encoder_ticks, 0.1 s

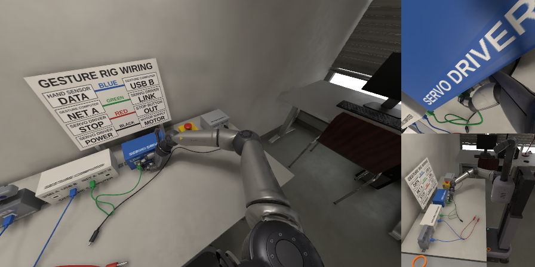R joints 86 41 78 86 130 45 -60, 547 18 42, 11 99 -11, -4 -11 -99, 9, tips 12 30 104, 19 51 105, 5 51 105, -9 36 47. Torso joints 679. Base. Camera 121 -44 557, 62 -37 -69, -51 -86 0
3030,2517,2939,3022,3524,2559,1367,9,12,30,104,19,51,105,5,51,105,-9,36,47,679,0,0,2048

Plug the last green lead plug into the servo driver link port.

3049,2499,2924,3008,3506,2569,1390,0,15,46,97,19,42,102,5,43,101,-8,37,47,679,0,0,2048
